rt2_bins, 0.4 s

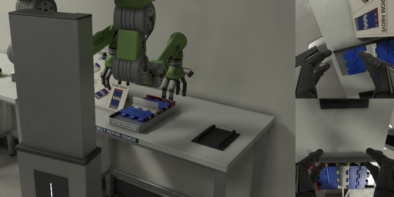R 510 -208 149, 0 0 -100, -98 20 0, 99, tips 18 -58 147, 18 58 147, -18 57 147, -18 -58 146. L 467 75 181, 1 0 -100, 88 -47 0, 60, tips 18 38 146, 18 -38 147, -18 -44 147, -18 60 147. Base. Camera -1158 -752 795, 87 35 -35, 38 -92 1

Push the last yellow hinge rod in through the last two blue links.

1 128 128 128 128 128 128 54 128 128 128 128 128 128 128 128 128 128 128 128 128 128 128 128 128 128 135 128 128 128 128 128 128 128 128 128 128 128 128 128 128 128
